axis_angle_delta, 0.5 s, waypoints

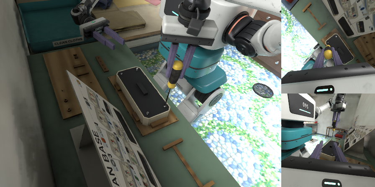R 352 -123 145, -25 97 -7, 97 25 0, 44. L 322 189 217, 0 -1 -100, 81 -58 0, 29. Base. Camera 672 467 583, -42 -52 -74, -83 55 9

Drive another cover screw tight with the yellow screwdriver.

right position: 0.0 0.0 0.0; rotation: -0.03 -0.70 -0.72 0.1; gripper: 4.4
left position: 0.1 0.0 -0.4; rotation: -0.01 0.12 -0.99 0.1; gripper: 0.0
